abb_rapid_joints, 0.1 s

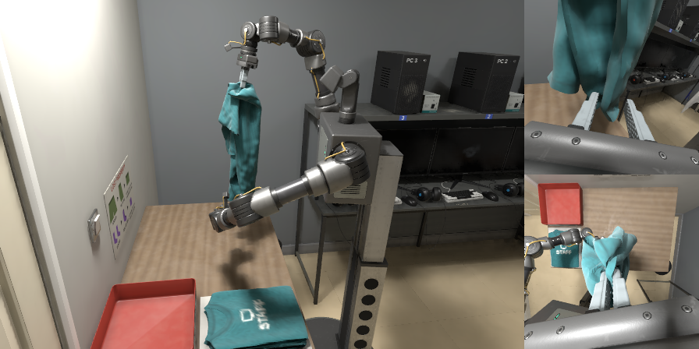R joints 165 4 -136 75 -69 74 -54, 472 -134 803, 18 10 -98, 42 -91 -2, 7. L joints 68 11 -117 69 11 50 -115, 466 -103 253, -40 -90 -14, -91 41 0, 42. Torso joints 920. Base. Camera 332 1342 1025, 3 -92 -39, -100 -4 2
T_ROB_R: MoveAbsJ [165.2,3.8,-136.5,75.4,-69.1,73.7,-54.1], vmax, fine, tool0;
T_ROB_R: g_MoveTo 6.5;
T_ROB_L: MoveAbsJ [68.4,11.2,-116.6,68.7,11.0,50.5,-115.3], vmax, fine, tool0;
T_ROB_L: g_MoveTo 42.1;
Set_torso [919.9];
Set_base [0.0,0.0,0.0];

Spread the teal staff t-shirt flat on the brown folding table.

T_ROB_R: MoveAbsJ [165.2,3.7,-136.5,75.4,-69.1,73.7,-54.2], vmax, fine, tool0;
T_ROB_R: g_MoveTo 4.4;
T_ROB_L: MoveAbsJ [68.2,9.6,-116.8,68.6,10.8,49.5,-115.5], vmax, fine, tool0;
